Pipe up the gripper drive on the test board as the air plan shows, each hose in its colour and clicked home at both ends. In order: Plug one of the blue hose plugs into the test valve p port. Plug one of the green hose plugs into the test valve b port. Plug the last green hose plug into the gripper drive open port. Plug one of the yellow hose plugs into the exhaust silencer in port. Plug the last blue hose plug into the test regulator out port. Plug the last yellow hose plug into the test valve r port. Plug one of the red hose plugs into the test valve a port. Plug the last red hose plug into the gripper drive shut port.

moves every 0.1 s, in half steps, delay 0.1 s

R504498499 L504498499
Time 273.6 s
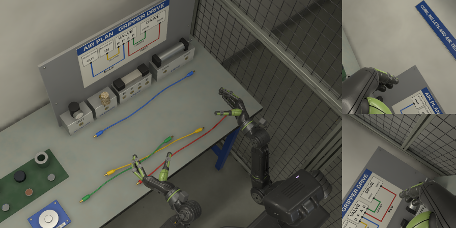C561 R577887480404489525525503597096t515488623i521606624m504606625r487607622l472604602e633957407 L508845398489495599599494511096t515512623i521394624m504394625r487393622l472396602e504907323

R504492499 L504492499
R503478501e498482501 L504478501e501482502
R503462501e500464500 L504462501e500464500
R504452501e500456500 L504452501e500456500
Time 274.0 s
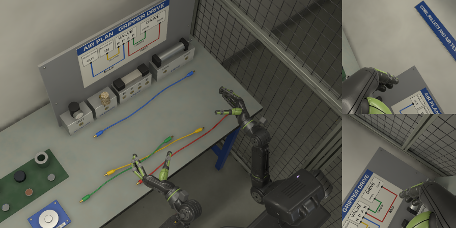C561 R577883480404489525525503597096t515488623i521606624m504606625r487607622l472604602e632955407 L508842398489495599599494511096t515512623i521394624m504394625r487393622l472396602e504905324

R504454499e500458500 L504452501e501456502
R504460499e503460497 L504460499e501462497
R504476499e506472494 L504474499e502476495
Re503490497
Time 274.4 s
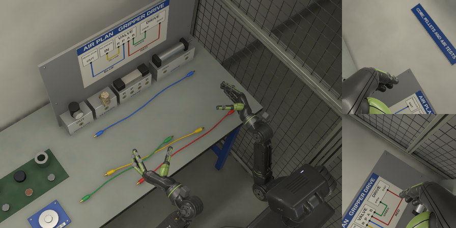C561 R577874480404489525525503597096t515488623i521606624m504606625r487607622l472604602e633946407 L508833398489495599599494511096t515512623i521394624m504394625r487393622l472396602e504895324

hold
hold
hold
hold
hold
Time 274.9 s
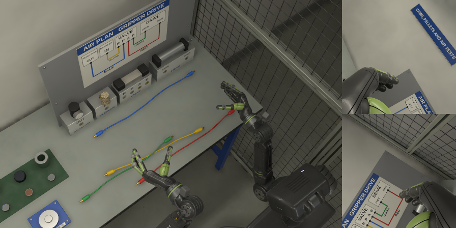C561 R577874480404489525525503597096t515488623i521606624m504606625r487607622l472604602e633945407 L508833398489495599599494511096t515512623i521394624m504394625r487393622l472396602e504894323

Ri501500500r500494501l500499500
Ri502500500m501500500r500467498l502482507
Rm502500500r502438474l505451500
Ri502500500m502500500r502443453l507437475
Rr503467451l505454453
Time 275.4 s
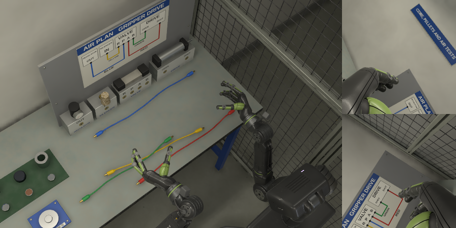C561 R577874480404489525525503597096t515488623i523605624m505606625r487558610l474571608e633945407 L508833398489495599599494511096t515512623i521394624m504394625r487393622l472396602e504894323

Rr502492471l503482460
Rl500499479
Rl501500496
Rr500501495l501501496
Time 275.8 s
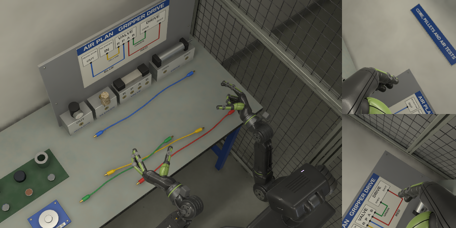C561 R577874480404489525525503597096t515488623i524605624m506606625r490539570l478538563e633945407 L508833398489495599599494510096t515512623i521394624m504394625r487393622l472396602e504894323

Li501500500r500507501l500501500
Rr500501497l500500498 Li502500500m501500500r500533498l502518507
Rr500500499 Lm502500500r502562474l505549500
Li502500500r502556453l507563475
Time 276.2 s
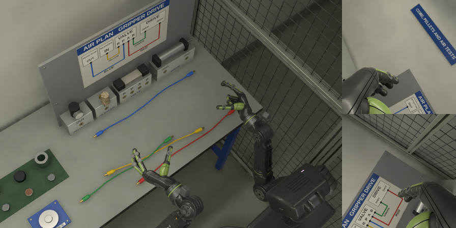C561 R577874480404489525525503597096t515488623i524605624m506606625r490540566l479539560e633945407 L508833398489495599599494510096t515512623i522395624m504394625r487414622l473405606e504894323

Lr503533451l505546453
Rl500501500 Lr502508471l503518460
Ll500501479
Ll501500496
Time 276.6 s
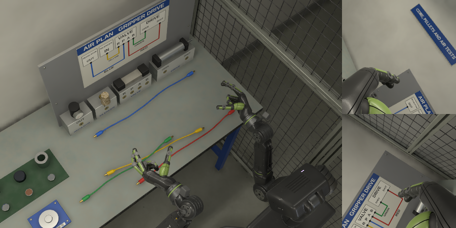C561 R577874480404489525525503597096t515488623i524605624m506606625r490540566l479539560e633945407 L508833398489495599599494511096t515512623i524395624m506394625r490460571l478462564e504894323

R501504491503498501500t500510501i500486501m500489500e517506500 L502508506t500490501i500514501m500511500r500499496l501500496
R501516472504494501500t500512501i500485501m500488500e552518499 L497526516496500501500t500488501i500515501m500512500
R498528458508486497500t500512501i500487500m500488500e588524510 L495546527490502501500t500488501i500513500m500512500l500499498
R494532453513476494500t500512500i500489500m500488500e610518531 L492560537479506505500t500488500i500511500m500512500
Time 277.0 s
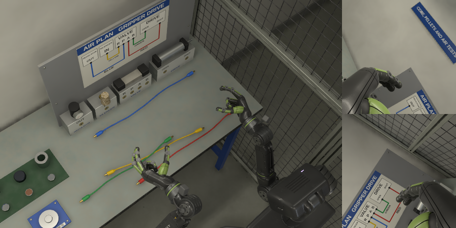C561 R577877476403489522522501598082t515498624i524592626m506596625r490540566l479539560e638947406 L507837400490497599599495510081t515502624i524408626m506404625r490460567l479461560e505896323

R489532457514470491500t500513500i500488500m500488500e610508542 L489566542470508506500t500487500i500512500m500512500
R486530465515468488500t500512500i500488500m500488500e594496546 L487564543468508507500t500487500i500512500m500512500
R482528468517468488500t500512500i500489500m500488500e582488548 L487564543467508507500t500488500i500511500m500512500
R479528469519468487500t500511500i500489500m500488500e575480552 L489562540467508507500t500489500i500511500m500512500
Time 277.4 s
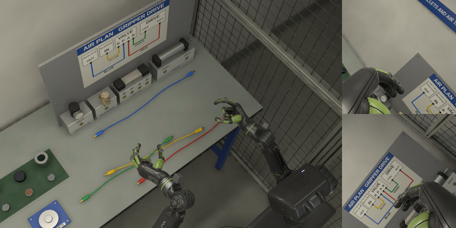C561 R573884466400495499500489599054t515511624i524578625m506582625r490540566l479539560e660949414 L504853409495518598600501505054t515488624i524422625m506418625r490459567l479461560e506900319

R477526470521468486500t500510500i500495500m500489500 L489560540467508507500t500490500i500505500m500511500
R476524468521470488500t500508500i500496500m500495500 L489560540467510509500t500492500i500504500m500505500
R477526466521470488500t500503500i500498500m500496500 L489562540467510509500t500497500i500502500m500503500
R479526463521472486500t500499500i500499500m500499500 L490564539467508509500
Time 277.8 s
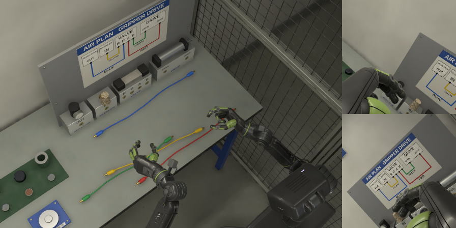C561 R567891458403506476475475594033t515523624i524571626m506571625r490540566l479539560e675943425 L501868418500543591600507497033t515477624i524429626m506429625r490459567l479461560e506900320

R482524460521472486500t500505499i500496499m500495499r500500499l500500499 L491562541468508511500t501492498i499506499m500506498r500500498l500500498
R486524454520472485500t500502500i500499500m500499500r499500500l500499500 L489562542468508511500t500497499i500502499m500502499r500500499l500500499
R491524450520472485500t500505499i500497499m500498499r500500499l500500499 L489562542468508511500t499500500i500499500m501500500l501500500e499490528
R496524446520472485500t500499500i500502500m500502500r500500501l501500500 L489562540469508513500t499503501l500500501e502494529
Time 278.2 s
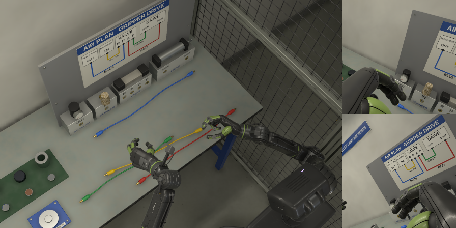C561 R563897449412522459453466581028t515525624i524568625m506568625r490540566l478539559e683933438 L498883427501564577598513488024t515472623i523434625m506433624r490459566l479461559e506900325

R502524444520472485500 L490562539469508513500e504496535
R507524442520472485500 L491564541469508513500
R513524440519472483500 L489564542469508515500
R517522439519472483500 L489564542469508515500
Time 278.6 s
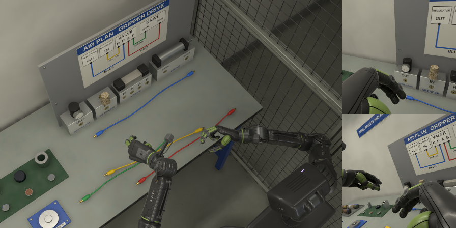C561 R564904436425539446434462564030t515525624i524569625m506569625r490540566l479539559e688921448 L495898436498580559596518478029t515475624i524431625m507431625r490459566l479461560e507899333

R517522439519470483500 L489564542471508514500
R517522439520470485500 L490568544471508514500
R515522440520470485500 L491568541477508512500
R514524442520470485500 L490556533486504509500
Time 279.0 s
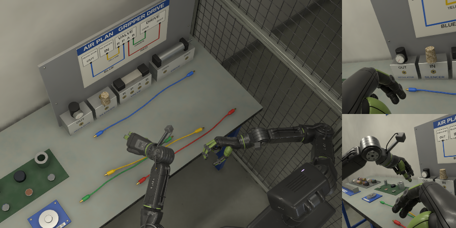C561 R568910423444556439417463542030t515525624i524570625m506569625r490540566l479539559e689910455 L492914445493591540592522467029t515475624i524431625m507431625r490459566l479461560e510899343

R509524442518470485500 L493538522
R507526440518470485500 L498516507
R502526440517474488500 L501502497500500500500
R499526443511482490500 L501498496
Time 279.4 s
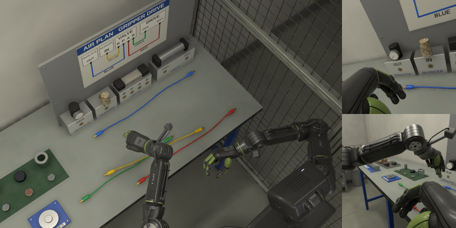C561 R571917411465570437407469517030t515525624i524570625m506569625r490540566l479539559e683908459 L491921449490593536591523465029t515475624i524431625m507431625r490459566l479461560e513901348

R498520456506490492500
R499510479501496497500
hold
R502498499500500500500
